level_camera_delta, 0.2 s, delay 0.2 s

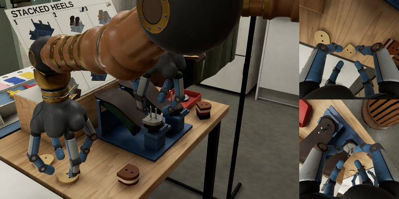R 8 376 751, -13 99 10, -57 0 -82, 59, tips 0 -39 179, 39 0 178, 0 40 179, -39 0 179. L -216 475 618, 0 100 0, 82 1 57, 62, tips 0 41 179, 41 0 179, 0 -41 179, -41 0 179. Camera 529, 0 44 90, 100 1 0

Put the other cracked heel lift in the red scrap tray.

R499526500500500500499t500500500i500500500m500500500r500500500 L500500500t500499500i500500500m500500500r500500500
